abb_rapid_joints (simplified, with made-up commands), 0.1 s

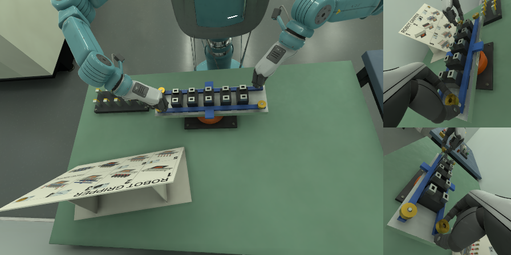R joints 91 51 -82 85 111 -63 -49, 557 -222 119, 2 1 -100, 26 97 1, 16, tips 15 25 124, 15 68 125, 7 44 66. L joints 74 47 -63 120 64 -70 23, 485 119 132, 0 -1 -100, -71 70 -1, 11, tips 15 -27 124, 15 -62 126, 7 -45 63. Torso joints 247. Base. Camera 850 -27 678, -36 -13 -92, -2 99 -13
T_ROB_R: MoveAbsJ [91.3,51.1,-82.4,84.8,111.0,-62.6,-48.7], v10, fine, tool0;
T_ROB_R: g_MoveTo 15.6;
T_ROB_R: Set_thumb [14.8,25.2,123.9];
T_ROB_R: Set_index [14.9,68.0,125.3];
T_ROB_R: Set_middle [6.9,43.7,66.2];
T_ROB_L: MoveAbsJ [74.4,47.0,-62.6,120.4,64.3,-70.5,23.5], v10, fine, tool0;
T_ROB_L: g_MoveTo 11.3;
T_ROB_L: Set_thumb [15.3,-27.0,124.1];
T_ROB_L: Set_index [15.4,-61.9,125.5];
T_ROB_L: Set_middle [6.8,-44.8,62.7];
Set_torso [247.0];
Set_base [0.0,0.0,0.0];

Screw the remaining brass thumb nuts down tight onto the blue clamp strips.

T_ROB_R: MoveAbsJ [91.2,51.5,-81.8,82.6,112.0,-64.7,-50.8], v100, fine, tool0;
T_ROB_R: g_MoveTo 19.7;
T_ROB_R: Set_thumb [14.8,22.7,123.9];
T_ROB_R: Set_index [14.9,71.0,125.3];
T_ROB_R: Set_middle [6.9,43.7,66.4];
T_ROB_L: MoveAbsJ [73.7,47.0,-62.9,120.2,63.6,-70.0,23.4], v30, fine, tool0;
T_ROB_L: g_MoveTo 0.0;
T_ROB_L: Set_thumb [16.3,-37.9,121.3];
T_ROB_L: Set_index [17.3,-51.5,122.4];
T_ROB_L: Set_middle [6.8,-44.8,62.6];
Set_base [0.0,-0.1,0.0];
